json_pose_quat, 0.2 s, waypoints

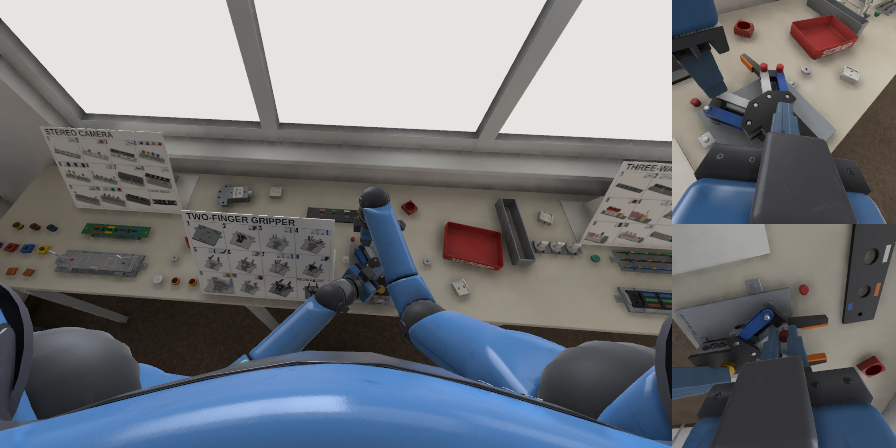R 520 -87 80, 0 0 -100, 100 -5 0, 14. L 409 -126 91, 54 -66 -51, -77 -63 0, 0. Base. Camera 96 2 886, 52 1 -86, 2 -100 0
{"right": {"position": [0.520, -0.087, 0.080], "rotation": [0.001, -0.723, -0.691, -0.002], "gripper": 0.014}, "left": {"position": [0.409, -0.126, 0.091], "rotation": [0.212, 0.786, -0.371, 0.447], "gripper": 0.000}, "base": [0.000, 0.000, 0.000]}

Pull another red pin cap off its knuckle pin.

{"right": {"position": [0.521, -0.088, 0.083], "rotation": [0.002, -0.723, -0.691, -0.001], "gripper": 0.009}, "left": {"position": [0.409, -0.126, 0.082], "rotation": [0.208, 0.791, -0.374, 0.437]}}
